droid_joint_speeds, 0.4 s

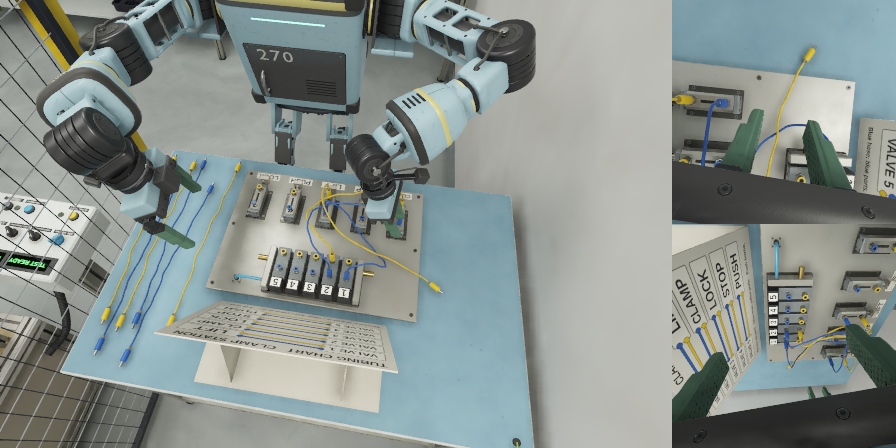R joints 115 10 -78 39 105 -98 -70, 622 -83 336, -9 36 -93, -97 -24 1, 110. L joints 129 40 -123 103 86 -87 -37, 493 306 191, 6 41 -91, 99 -13 0, 38. Torso joints 472. Base. Camera 944 226 911, -51 -7 -86, -15 99 1

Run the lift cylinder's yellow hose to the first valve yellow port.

[0.00, 0.00, 0.00, 0.01, 0.00, 0.00, 0.00, 0.00, -0.47, -0.26, -0.15, -0.32, -0.66, -0.17, 0.15, 0.65, 0.000, 0.000, 0.000, 0.000]
